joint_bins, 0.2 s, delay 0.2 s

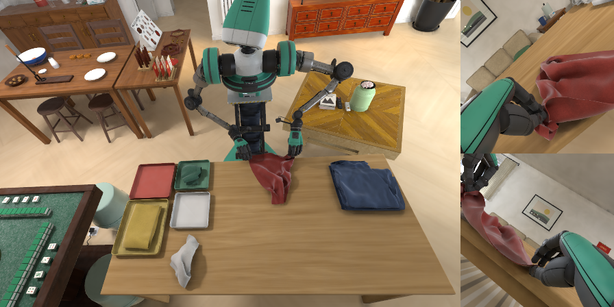R joints -4 36 -55 107 -97 -39 116, 376 -25 11, 72 29 -63, 59 23 78, 6, tips 17 46 124, 21 66 124, 4 67 125, -12 64 121, -27 66 109. L joints 42 79 -80 132 -6 -45 85, 406 213 64, 27 -5 -96, -95 17 -27, 0, tips 14 -47 123, 21 -47 124, 4 -54 126, -13 -47 122, -28 -49 109. Torso joints 288. Base. Camera 1188 -31 1108, -61 -8 -79, -1 100 -9

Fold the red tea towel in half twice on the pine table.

125 128 132 135 141 131 113 0 128 130 128 128 128 128 128 127 128 128 127 128 128 127 128 128 128 128 128 128 128 128 2 128 128 128 128 128 128 128 128 128 128 128 128 128 128 128 128 128 128 128
